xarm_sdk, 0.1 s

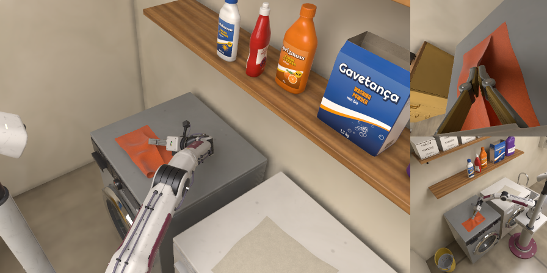R 498 618 45, -37 84 -39, 81 9 -58, 1. Camera 10 -355 1117, 45 56 -69, 80 -60 4
arm.set_servo_cartesian([498.3, 618.4, 45.1, -124.0, -46.0, 49.8])
arm.set_gripper_position(8)

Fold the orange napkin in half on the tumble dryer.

arm.set_servo_cartesian([501.1, 618.4, 46.0, -125.0, -46.2, 50.4])
arm.set_gripper_position(0)
